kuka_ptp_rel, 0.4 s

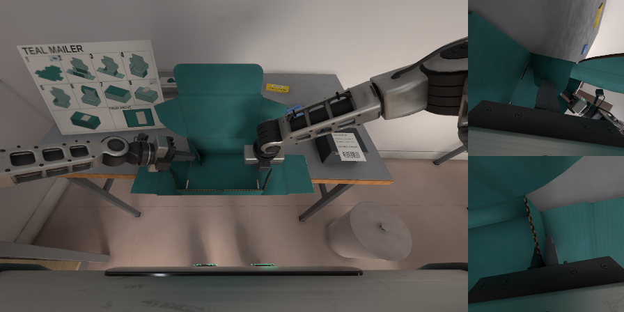R joints 87 22 -126 103 62 -55 94, 412 -84 17, 21 0 -98, 2 -100 0, 2. L joints 57 61 -97 102 132 -17 12, 423 141 53, 31 -76 -57, 21 -53 82, 0. Torso joints 461. Base. Head 0 56. Camera 110 0 521, 56 0 -83, 0 -100 0

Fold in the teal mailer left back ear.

R: GRIP(0.1)
L: PTP_REL {A1 -3.97, A2 2.92, A3 5.52, A4 -1.93, A5 3.60, A6 -6.59, A7 -6.39}
L: GRIP(0.6)
